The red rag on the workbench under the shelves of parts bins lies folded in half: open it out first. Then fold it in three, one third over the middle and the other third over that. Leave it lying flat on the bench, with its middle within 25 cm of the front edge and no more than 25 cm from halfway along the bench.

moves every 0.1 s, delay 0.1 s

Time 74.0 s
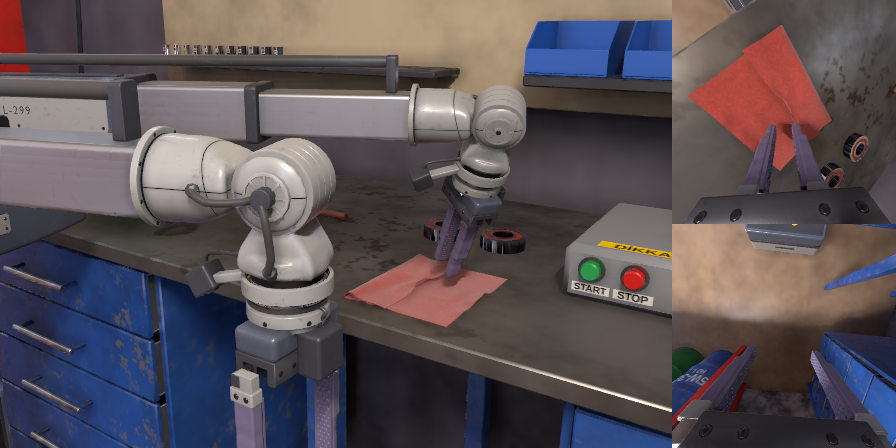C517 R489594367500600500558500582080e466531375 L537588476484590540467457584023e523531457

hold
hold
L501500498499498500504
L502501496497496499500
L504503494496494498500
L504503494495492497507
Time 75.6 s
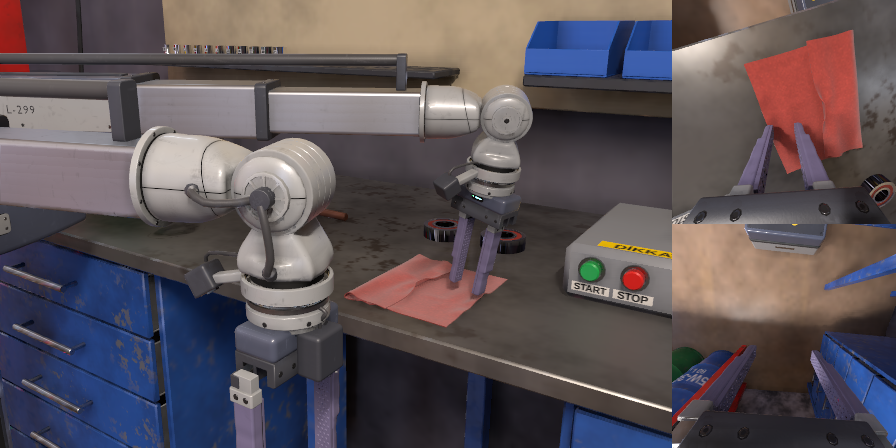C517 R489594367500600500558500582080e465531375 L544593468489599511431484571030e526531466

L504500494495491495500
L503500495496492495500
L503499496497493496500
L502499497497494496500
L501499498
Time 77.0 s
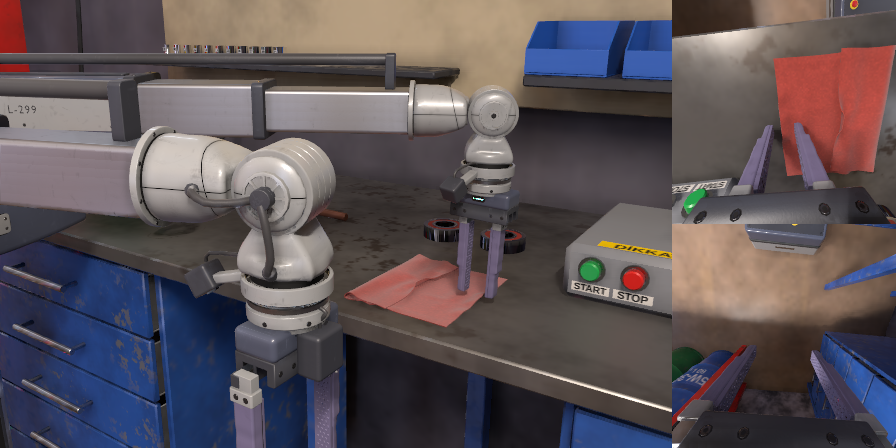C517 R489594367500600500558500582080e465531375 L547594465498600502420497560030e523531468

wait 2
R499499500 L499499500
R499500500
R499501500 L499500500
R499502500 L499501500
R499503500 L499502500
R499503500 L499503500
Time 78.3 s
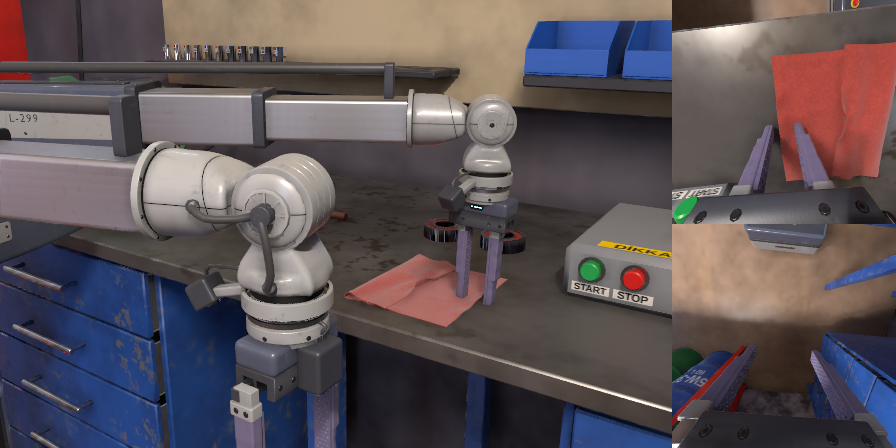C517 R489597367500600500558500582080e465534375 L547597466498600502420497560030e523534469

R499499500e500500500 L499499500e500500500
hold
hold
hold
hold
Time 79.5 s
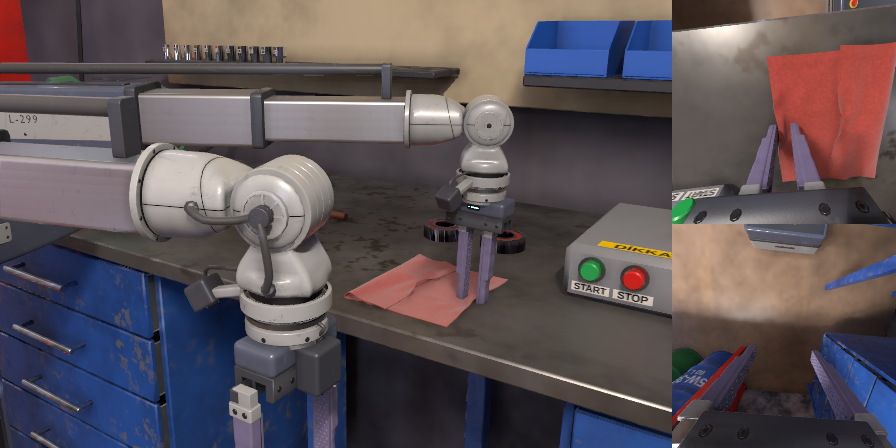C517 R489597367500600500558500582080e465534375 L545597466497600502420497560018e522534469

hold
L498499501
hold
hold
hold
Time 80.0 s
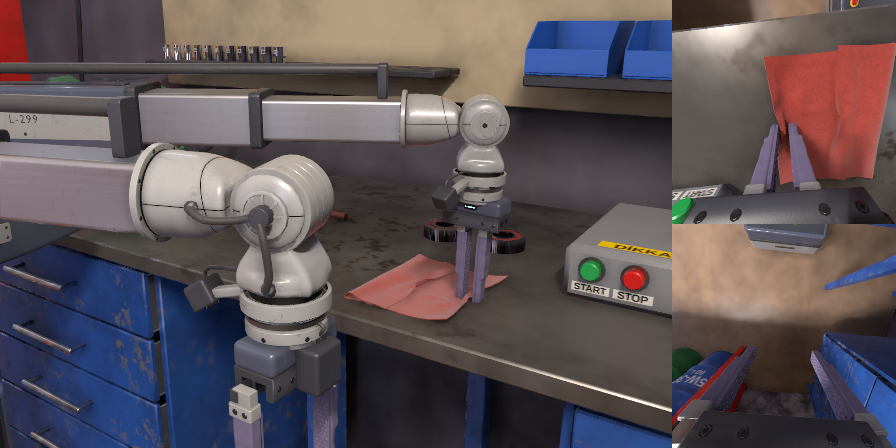C517 R489597367500600500558500582080e465534375 L545597467498600502420497560013e521534470

L498499501500500500496
L498499501500500500493
L497499502
L497499502
hold
hold
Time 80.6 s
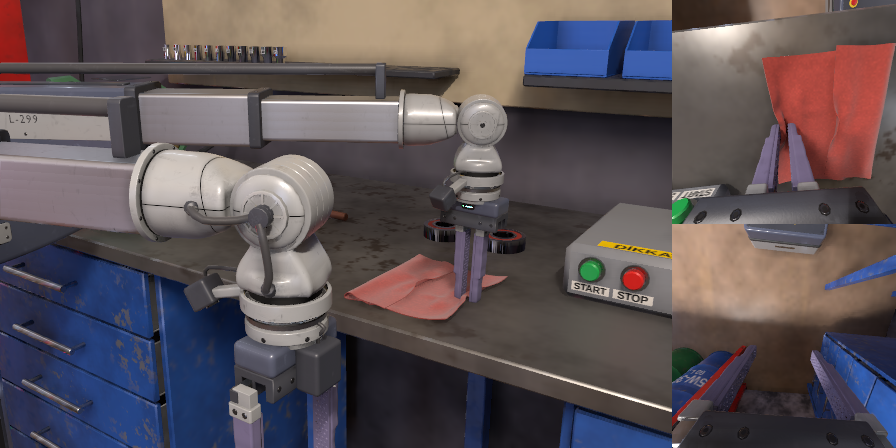C517 R489597367500600500558500582080e465534375 L544597468498600502420497560008e520534470

hold
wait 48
R500498500 L500498500
R500495500e500495500 L500495500e500495500
R500492500e500493500 L499492500e500493500
hold
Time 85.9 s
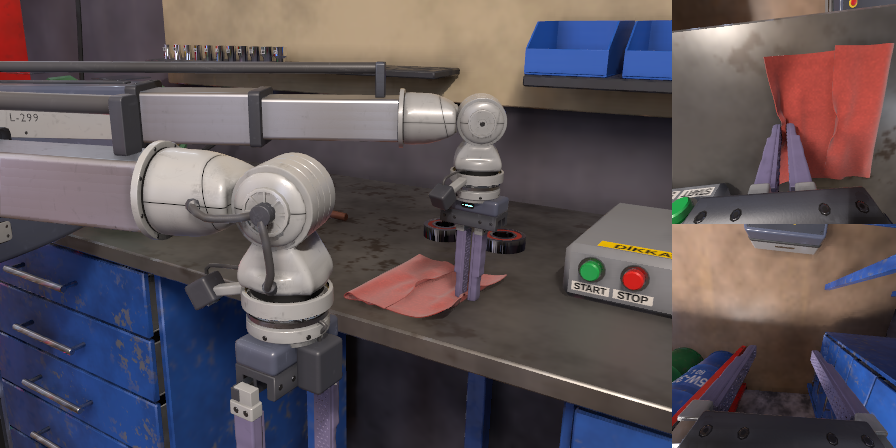C517 R489596367500600500558500582080e465534375 L544596468498600502420497560008e520534470

hold
hold
hold
L500498500497500497500
L500498501494501494500
L498497502493501492500
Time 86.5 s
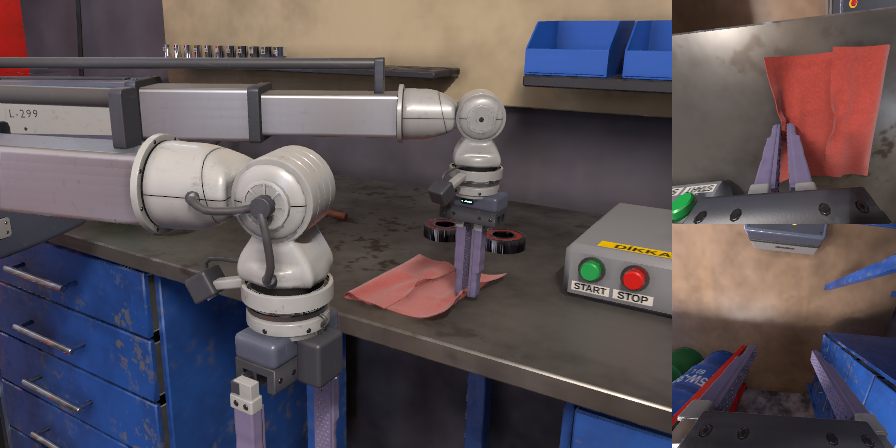C517 R489595367500600500558500582080e465532375 L544595467499600501420499560008e519532471

L497496501493500491500
L496496501494500491500
L497495502494500492500
L497495502495500493500
L496494502495500493500
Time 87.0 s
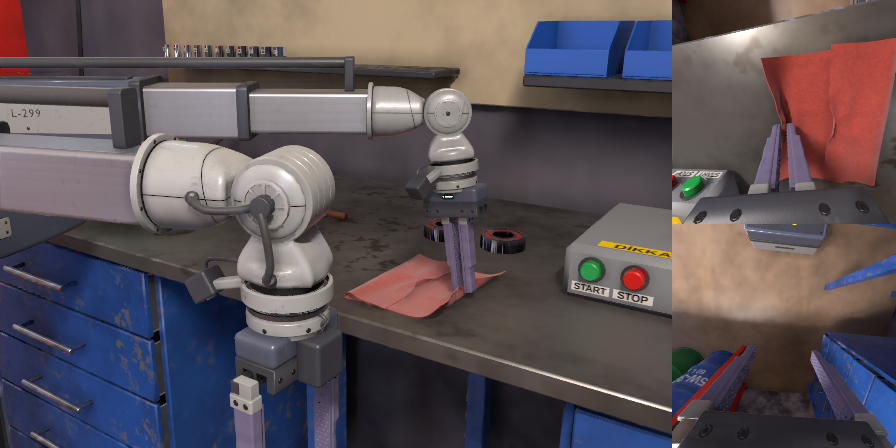C517 R489595367500600500558500582080e465532375 L543594468513598489421517559008e510532478

L496494501495500493500
L496494502495500494500
L496494503496500494500
L495494503496500494500
L495493503496500495500
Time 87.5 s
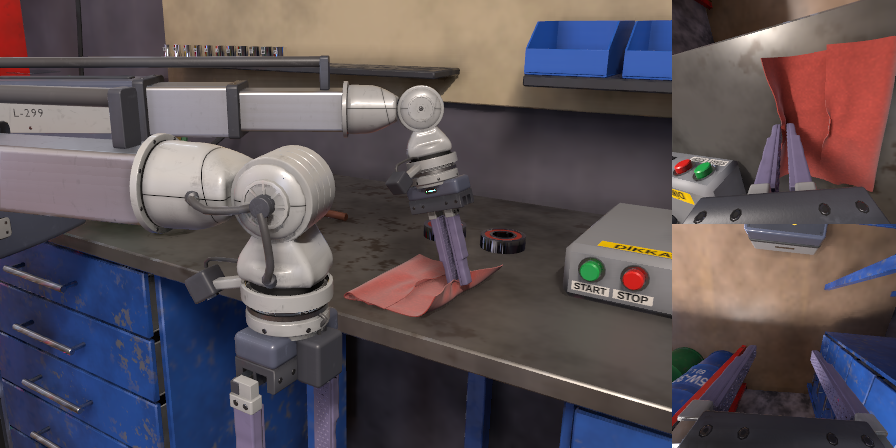C517 R489595368500600500558500582080e465532375 L541592470525595480424532557008e500532484

L494494503496500495500
L494495504497500496500
L494495504498500497500
L494496504498500498500
L493496504499500498500
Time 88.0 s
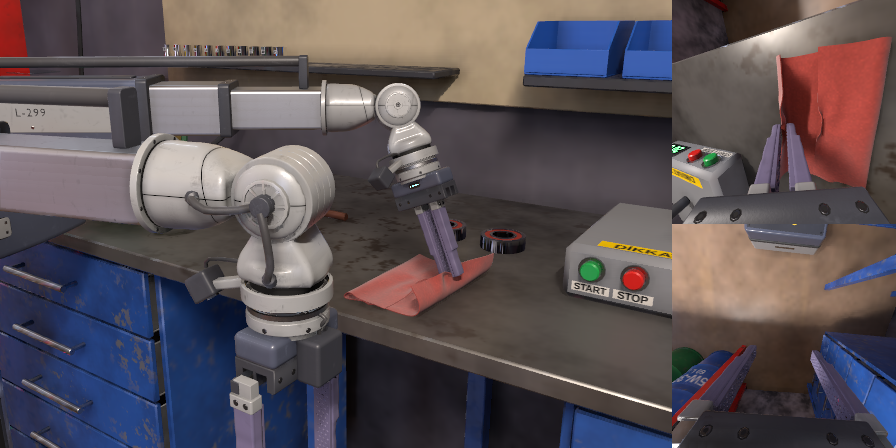C517 R489595368500600500558500582080e465532375 L539590472531592476427540555008e494532488

L493497504499500498500
L492497505
L492497505499500499500
L492497505499500499500
L492497505499500499500
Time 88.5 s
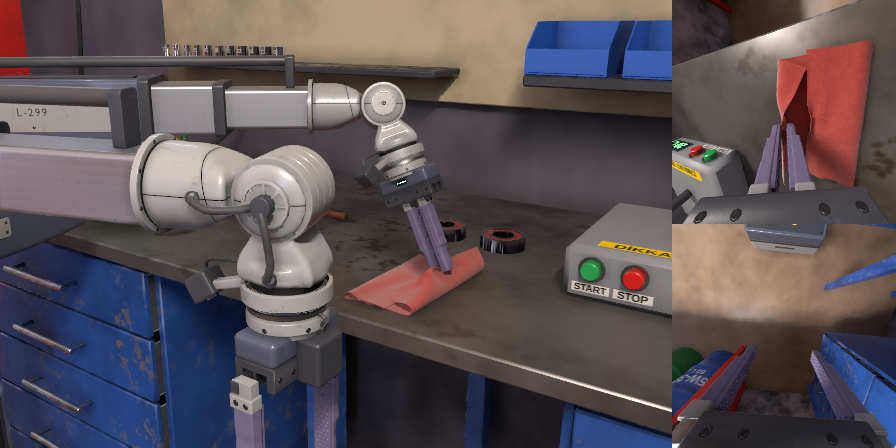C517 R489595368500600500558500582080e465532375 L536589474534590474428543554008e489532491

L492497506
L492497506500500499500
L492498506
L492498505
L493498505499500500500
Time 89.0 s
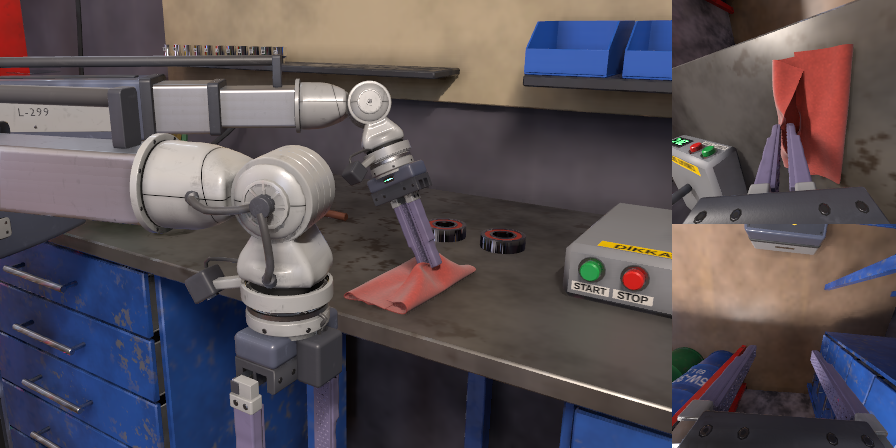C517 R489595368500600500558500582080e465532375 L532589477536589473429545554008e485532494

hold
L498498501
hold
hold
L497498501501500499500
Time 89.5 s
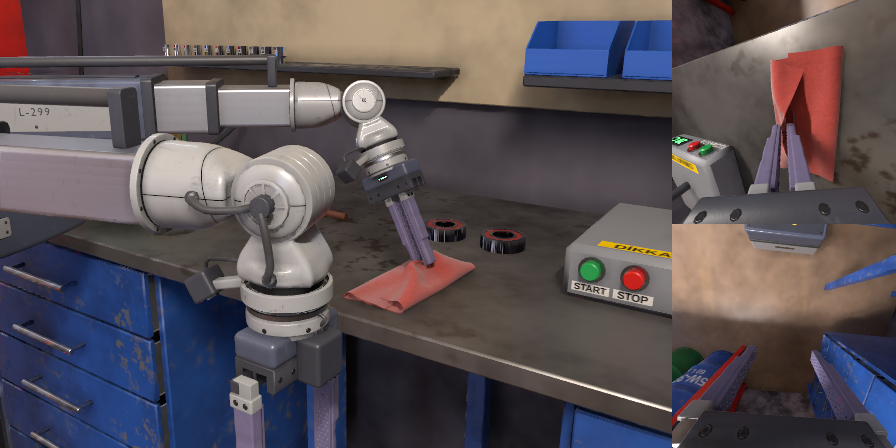C517 R489595368500600500558500582080e465532375 L531588478536589472429545553008e483532495

L496499502
L495499502501500500500
L495500502
L493500503501500501500
L493500503
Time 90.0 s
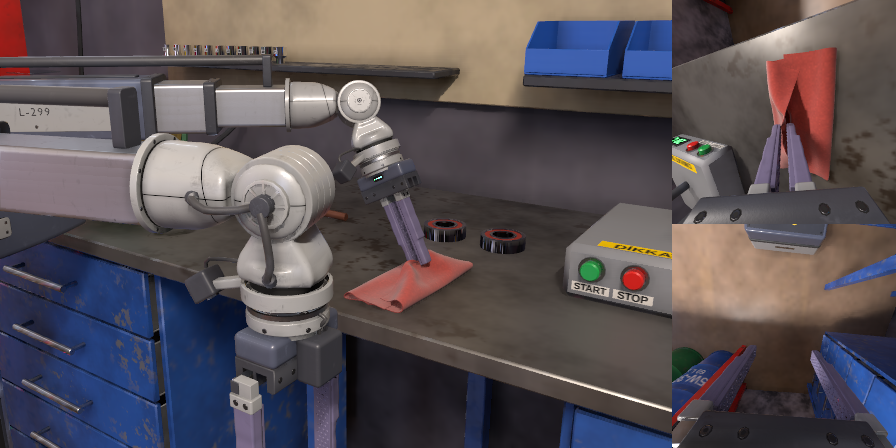C517 R489595368500600500558500582080e465532375 L529589479536589473429545554008e481532495

L493499503
L494499502501500501500
L495499502
L496499501
hold
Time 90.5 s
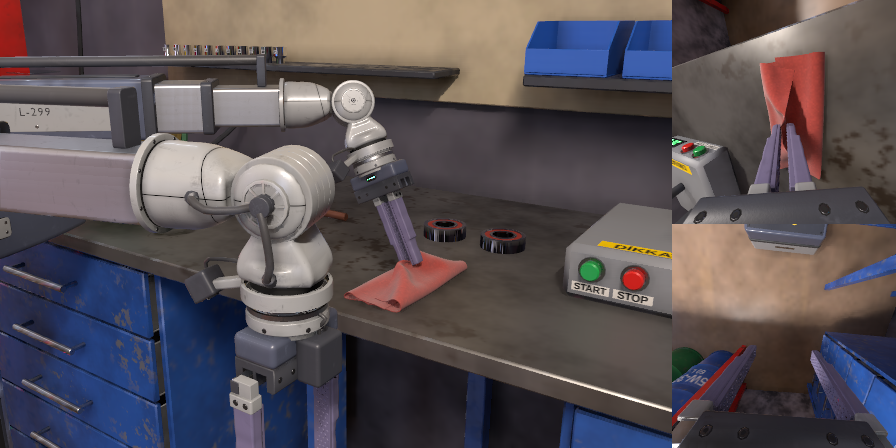C517 R489595368500600500558500582080e465532375 L526589481535590474428543555008e479532496

hold
hold
L499500501501500501500
L498501501501500502500
L498501501502500503500
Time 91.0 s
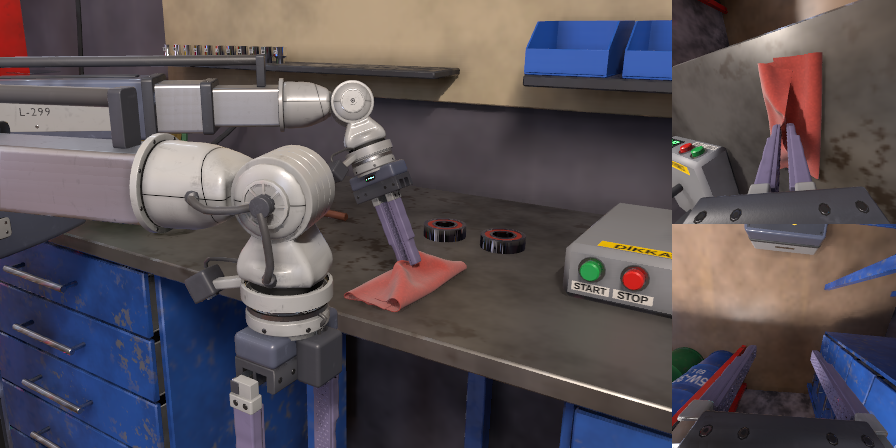C517 R489595368500600500558500582080e465532375 L526589481534591475428542555008e479532496

L497502501502500503500
L497502501503500503500
L497502501503500503500
L497502502503500504500
L496502502503500504500
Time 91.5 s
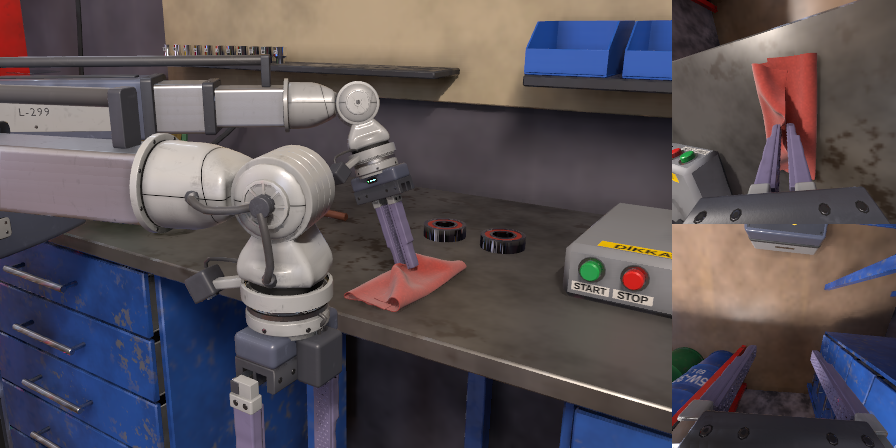C517 R489595368500600500558500582080e465532375 L525591482529593479426536556008e481532495

L497502502503500504500
L497501501502500503500
L497501502502500503500
L497500501502500502500
hold
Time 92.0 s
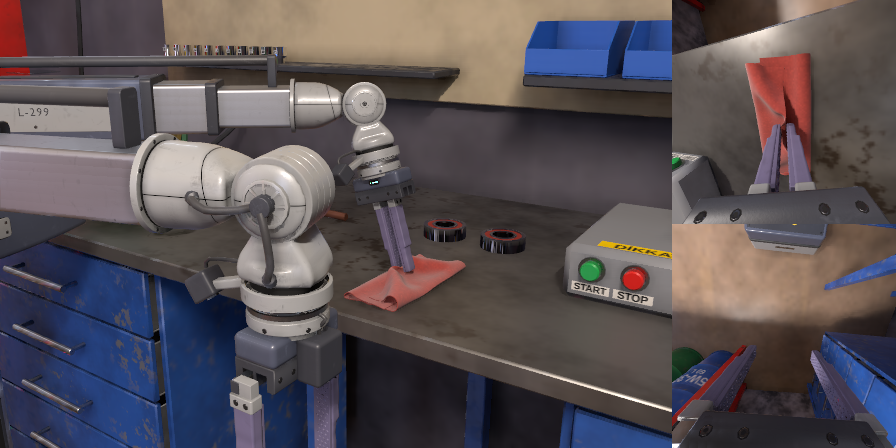C517 R489595368500600500558500582080e465532375 L523592483523596482424529558008e483532494

L499499500
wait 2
L498498500500501500500
L498498501499503500500
L497498501499504500500
L497498501500504500500
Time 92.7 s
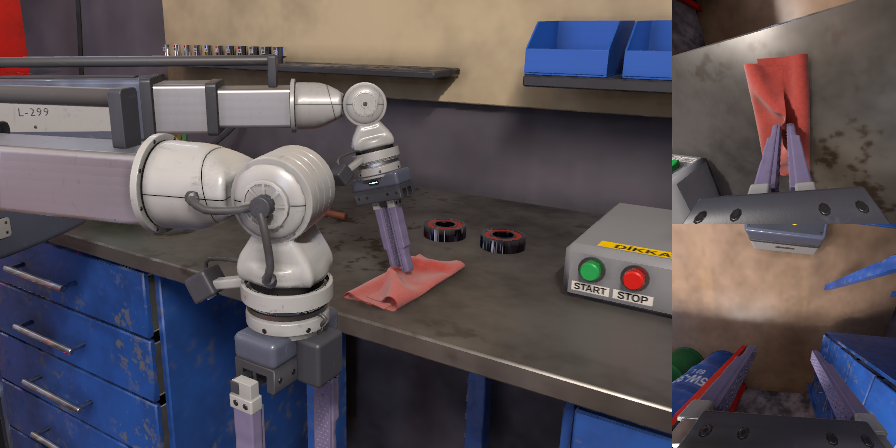C517 R489595368500600500558500582080e465532375 L523592483523596482425529559008e483532494

L496498500500504500500
L496498500500504500500
L496498500500504500500
L497498501500503500500
L498498501500502500500
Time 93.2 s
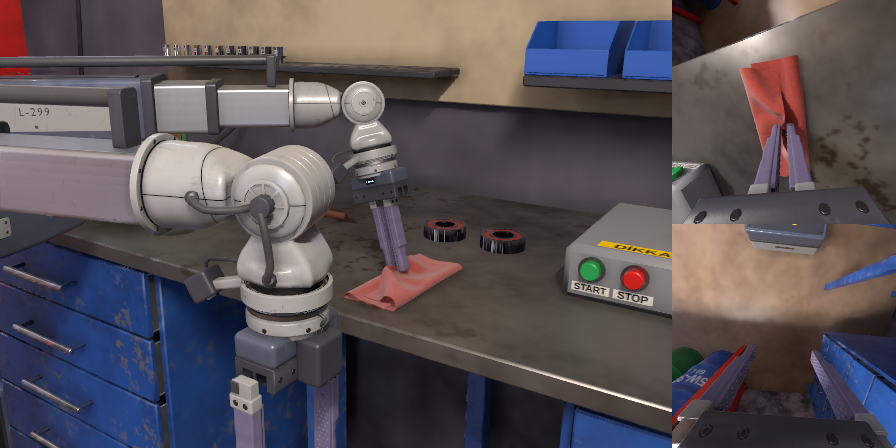C517 R489595368500600500558500582080e465532375 L521592483521596480429529564008e483532495

hold
hold
L498498500499500499512
L497497501499500498500
L496496502498500498500
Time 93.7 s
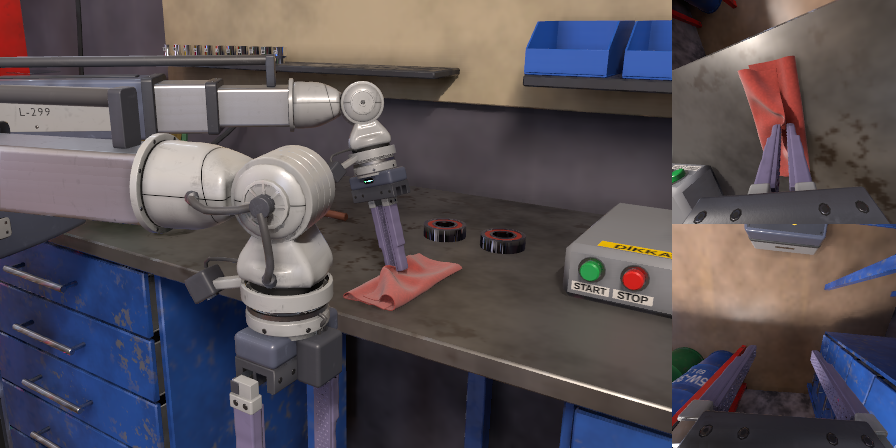C517 R489595368500600500558500582080e465532375 L521592484521595479430530565008e482532496

L496496502498500498500
L495496503498500498500
L495496503498500498500
L494496504498500498500
L494496504499500498500
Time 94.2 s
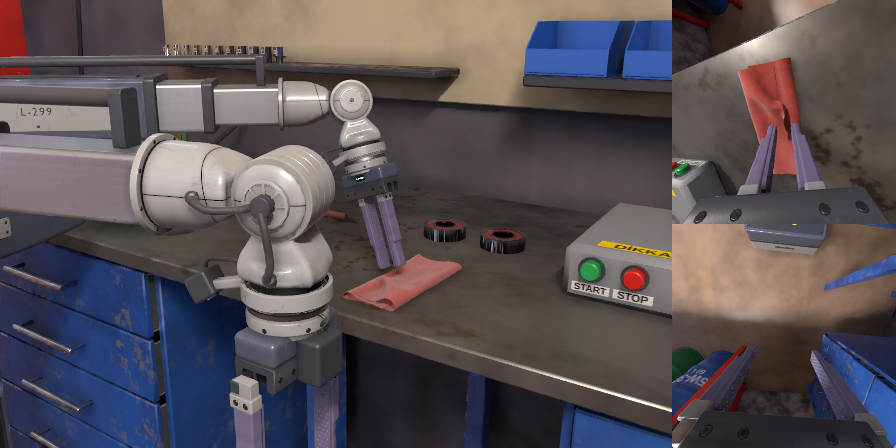C517 R489595368500600500558500582080e465532375 L519591485525594476431535564020e478532499

L494497504499500498500
L494497503499500498500
L495497503499500499500
L495497503499500499500
L495498504
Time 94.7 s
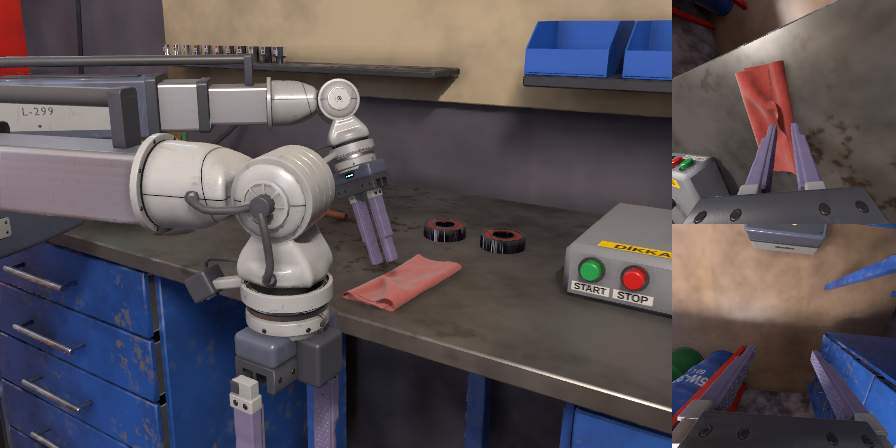C517 R489595368500600500558500582080e465532375 L516590487528592474433538563020e474532501

L495498503
L496498503
L497499502
L498499502
hold
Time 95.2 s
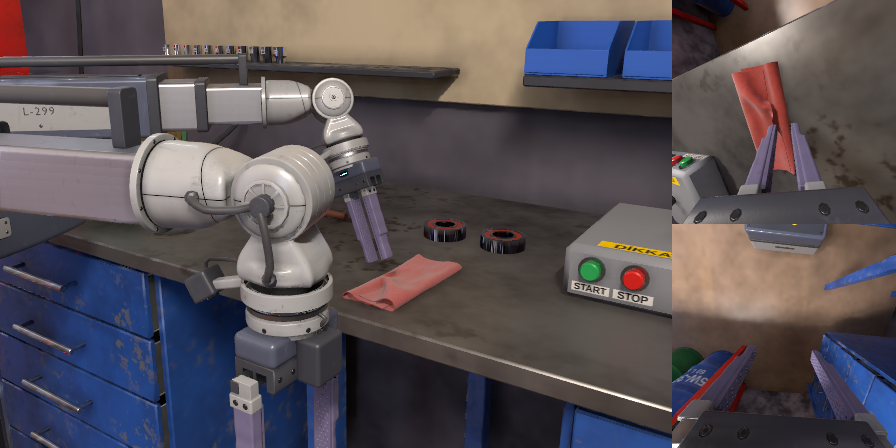C517 R489595368500600500558500582080e465532375 L515590489528592473433539563020e472532503

L499498500
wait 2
L504499501504498498490
L509499502507495496500
L512499502509494495500
L513499502510494496500
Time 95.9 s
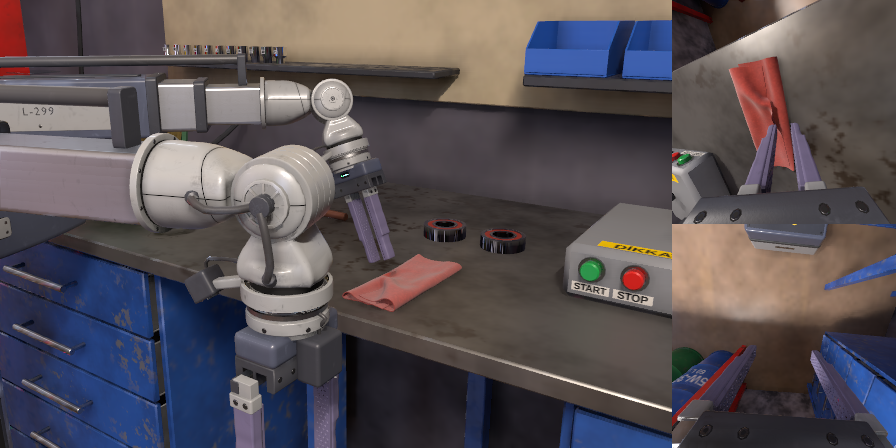C517 R489595368500600500558500582080e465532375 L516590490531592478432538563020e471532501

L513499503510494497500
L513499503509495498500
L513500503509495500500
L514500503510496502500
L515501504511496503500
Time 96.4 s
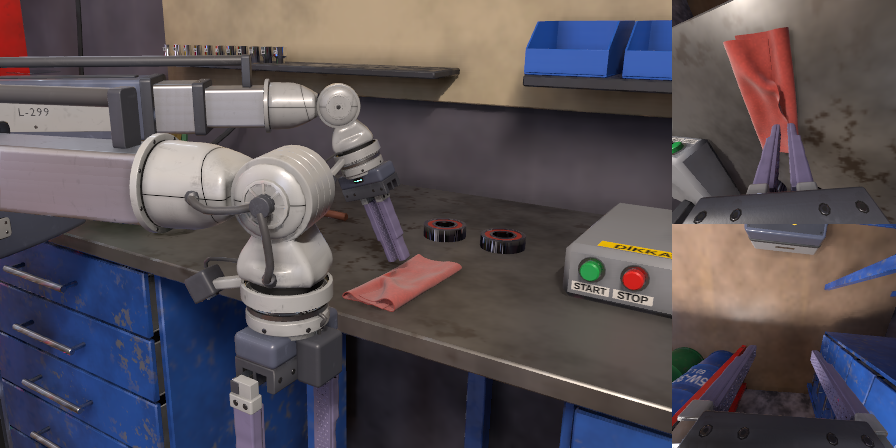C517 R489595368500600500558500582080e465532375 L523591491536593497427531562010e475532493

L514501504511496505500
L511501503510496506500
L508501501508497507500
L504501499505497508500
L501502497503497509500
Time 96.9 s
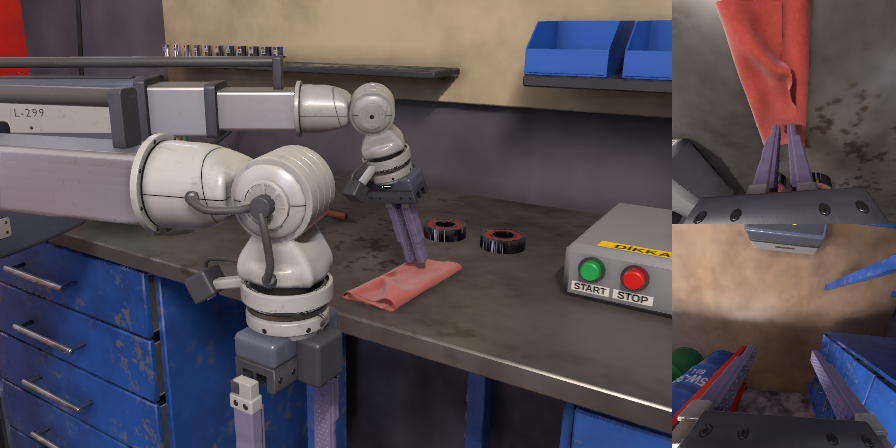C517 R489595368500600500558500582080e465532375 L530592493528595515422513561010e487532485

L498503494500498509500
L496503493498499509500
L494502492496499508500
L493502491495499506500
L492501490496500504500
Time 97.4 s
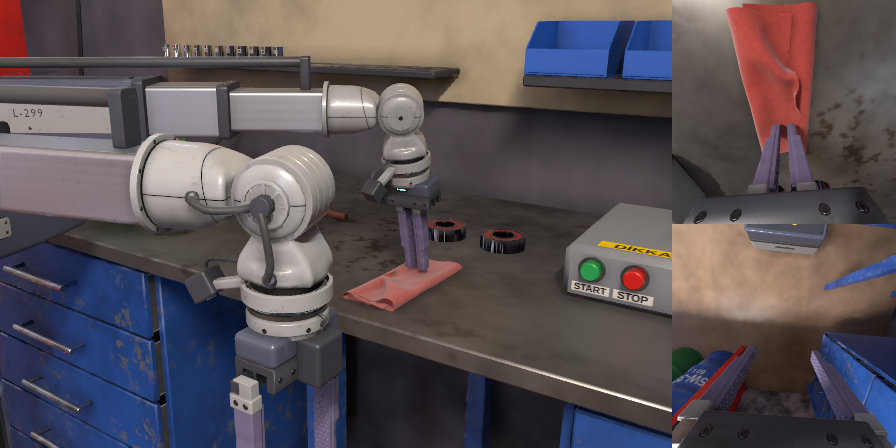C517 R489595368500600500558500582080e465532375 L529594490513598515419501558010e496532482

L491500489497500503500
L491499488498500502500
L491499489
L492499490499500501500
L492499490
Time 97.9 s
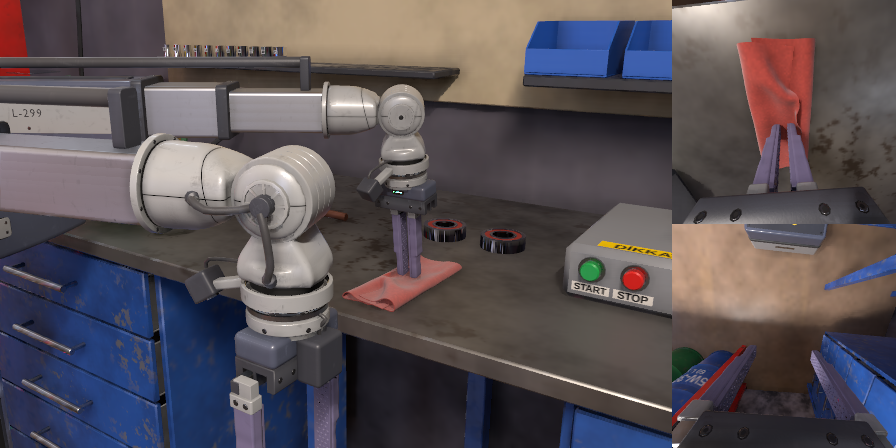C517 R489595368500600500558500582080e465532375 L525595485508599511418500558010e495532480

L493499489
L493498490
L495498494
hold
hold
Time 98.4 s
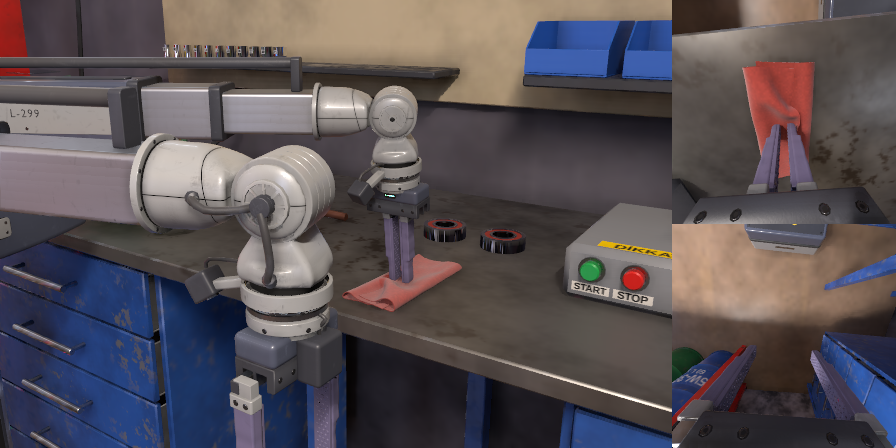C517 R489595368500600500558500582080e465532375 L522595480507599510418500558010e492532477

hold
L497499497499501500500
L494499494
L493498492500502500500
L492498492
L493498493
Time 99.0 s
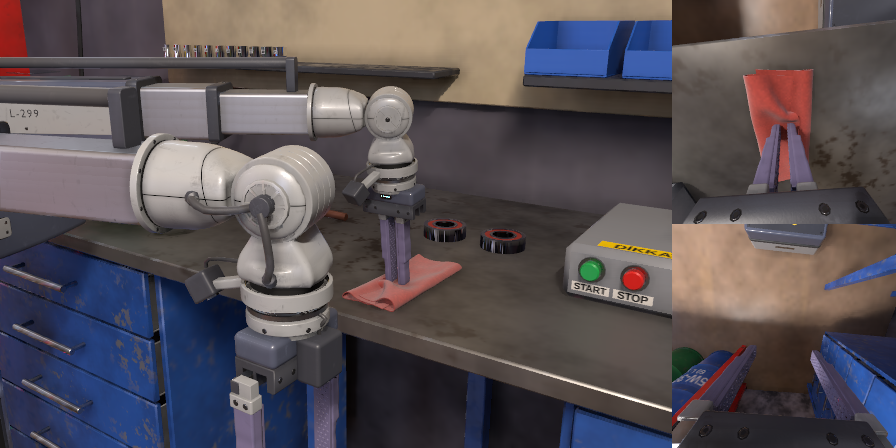C517 R489595368500600500558500582080e465532375 L520595478507599510420500559010e490532475

L493498494500501500500
L493498494500502500500
L493499494
hold
L498499498
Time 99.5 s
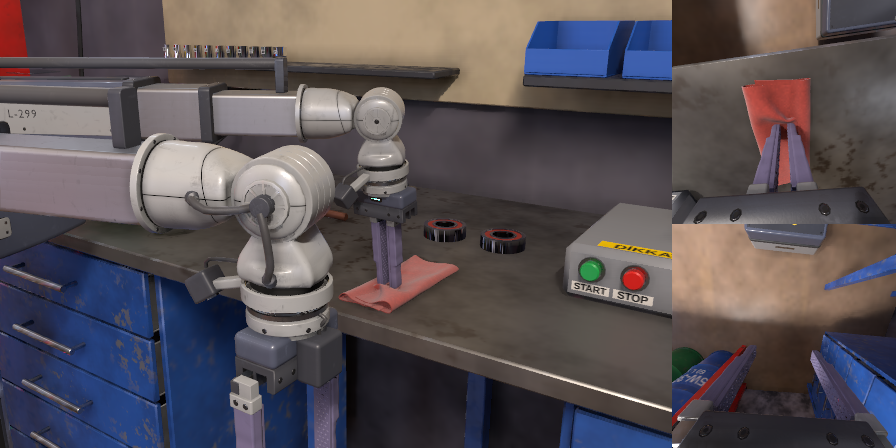C517 R489595368500600500558500582080e465532375 L517595475507599510421500561010e488532473

hold
hold
hold
R499496499 L499496500
R499491499e500492500 L499491500e501492500
R499485500e500487500 L499485500e501487500
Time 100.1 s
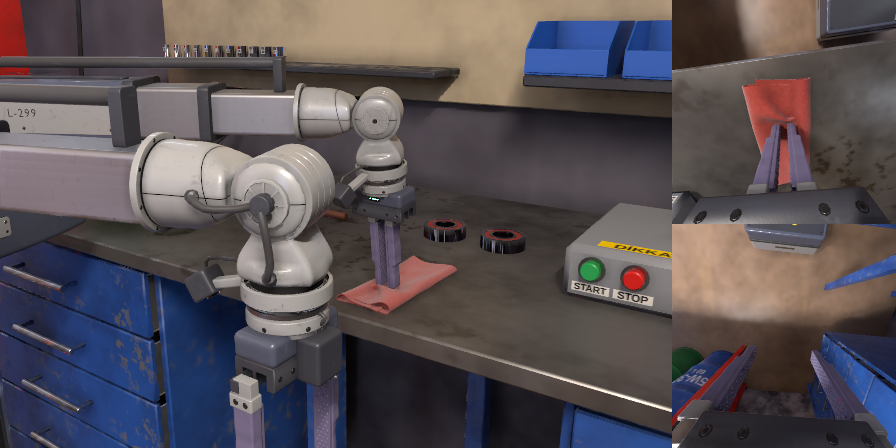C517 R489594367500600500558500582080e465532375 L517594475507599510421500561010e487532473

R499484500e500486500 L500484500e501486500
Re500491500 L500489500e501491500
Le501497500
R500499500 L499499499
hold
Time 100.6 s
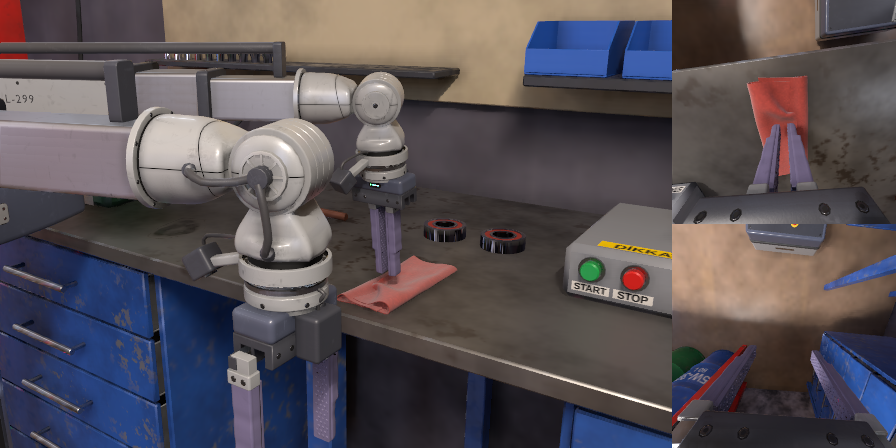C517 R489590367500600500558500582080e465527375 L517590475507599510421500561010e488527473

hold
L499499500
L499499500500499500540
L499499500499495500540
L499499499499491500540
L499499498499489500537
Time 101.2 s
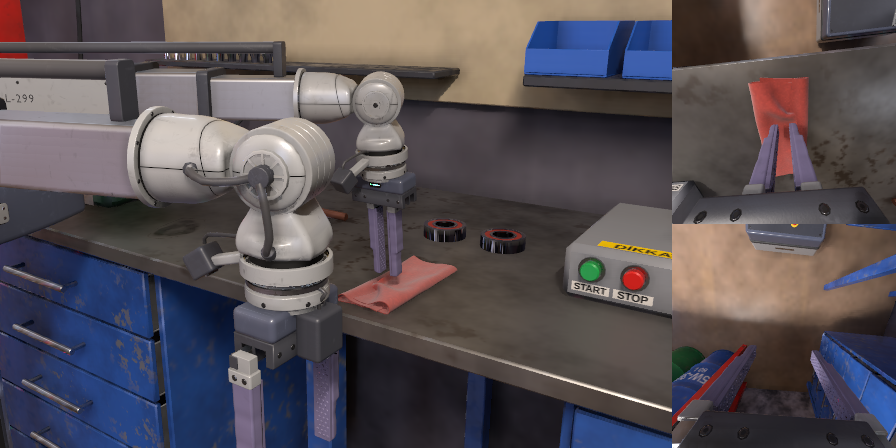C517 R489590367500600500558500582080e465527375 L517590474507599509418500557019e488527473

L498499498499487500500
L498499498499485500500
L498499498499484500500
L498499497498484500500
L498499497498483500500
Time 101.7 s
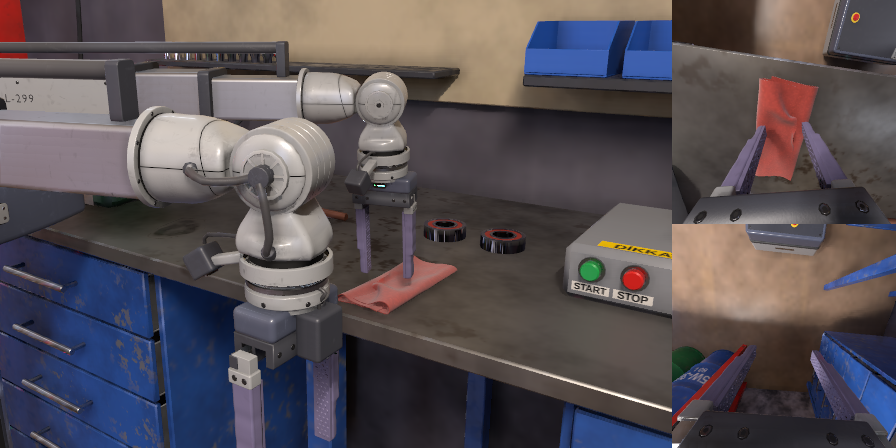C517 R489590367500600500558500582080e465527375 L516590473504600509406501535052e489527472

L498499498498482500500
L499499498498481500500
L498499498498480500500
L498499498498480500500
L498499497498480500500
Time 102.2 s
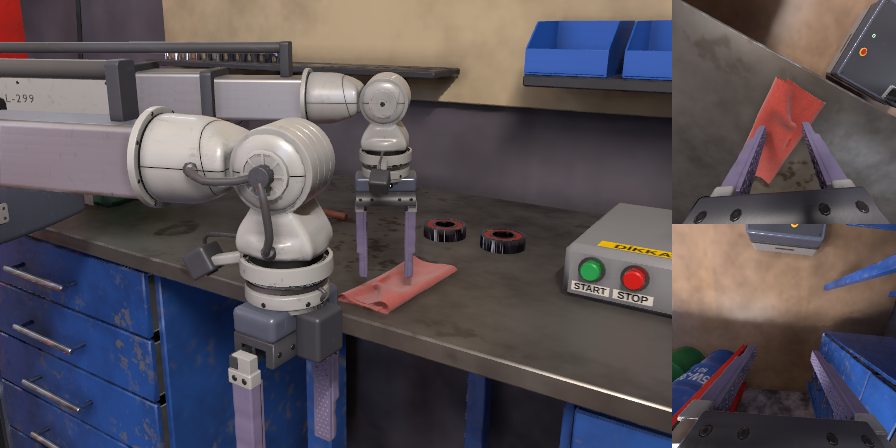C517 R489590367500600500558500582080e465527375 L516590472502600506400502500052e490527473

L498499497498481500500
L498499497498481500500
L498499497498481500500
L499499497498481500500
L499499497498482500500
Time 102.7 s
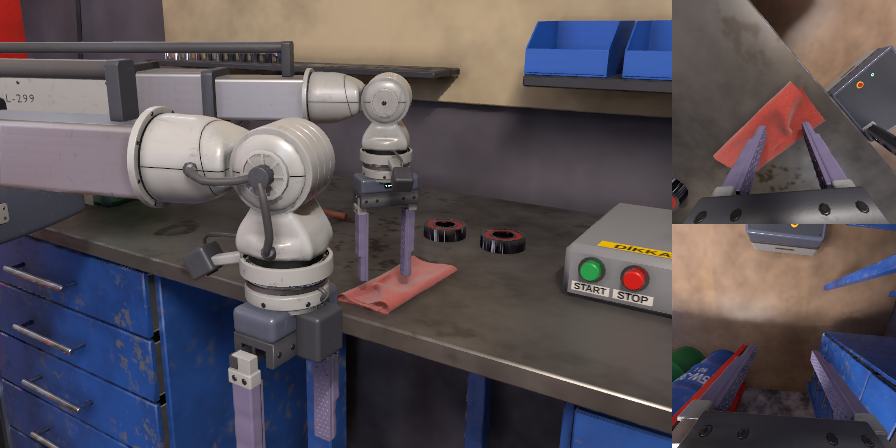C517 R489590367500600500558500582080e465527375 L515590471500600503405501470052e490527473

L498499497498483500500
L498499498499485500500
L498499498499486500500
L499499498499487500500
L499499498499488500500
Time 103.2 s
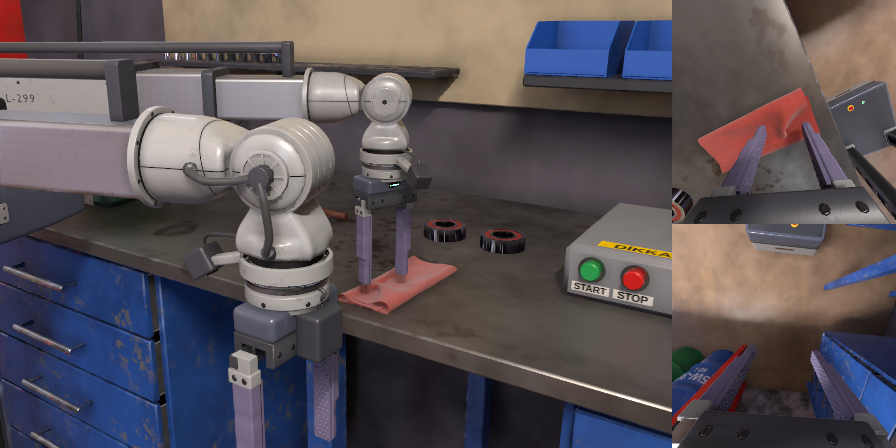C517 R489590367500600500558500582080e465527375 L515590470499600500417500445052e490527473

L499499499499491500500
hold
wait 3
R499500500
L499500500
R499502500 L499501500
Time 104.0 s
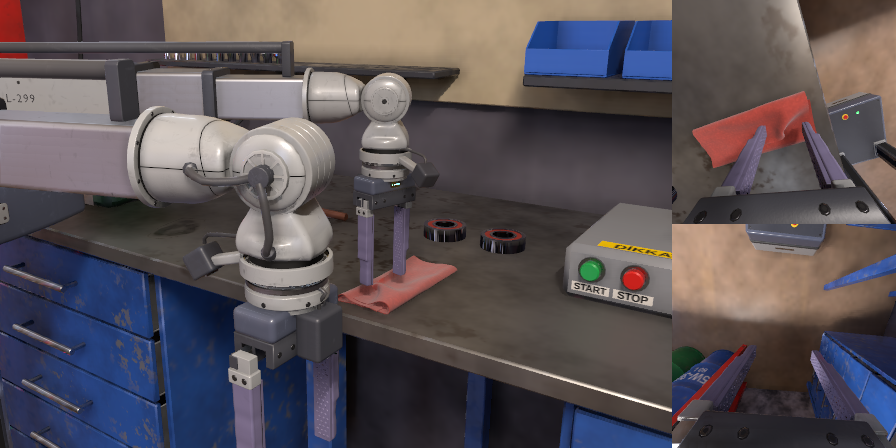C517 R489590367500600500558500582080e465527375 L515590469499600499423499436052e490527474

R499503500 L499502500
R499503500 L499503500
R499503500 L499503500
R499503499 L499503500
R499504499 L500503499
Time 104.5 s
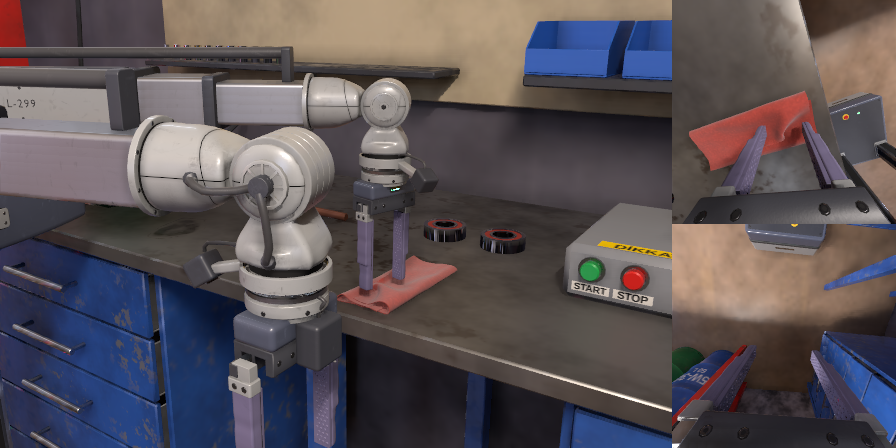C517 R489592368500600500558500582080e465529375 L515592470499600499423499436052e490529474

R499504500 L500504499
R500504500 L499504500
R500504500 L499504500
R499504500 L499504500
R499504500 L499503500
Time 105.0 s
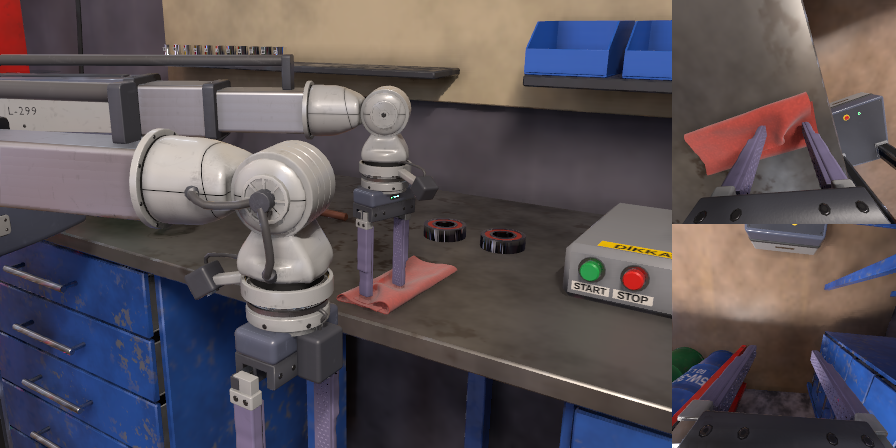C517 R489594367500600500558500582080e465531375 L515594469499600499423499436052e490531474

R499503500 L499503500
R500502500 L499502500
R499501500 L500501500
R499501499 L500500500
R499500499 L499500500
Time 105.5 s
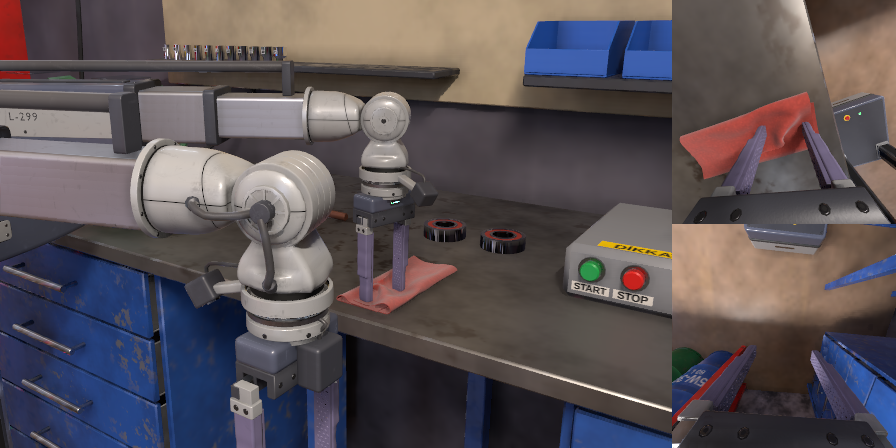C517 R489596368500600500558500582080e465533375 L515596470499600499423499436052e490533474

hold
L500499500
L500499500
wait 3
L498499499500500500512
L497499498
L496499497
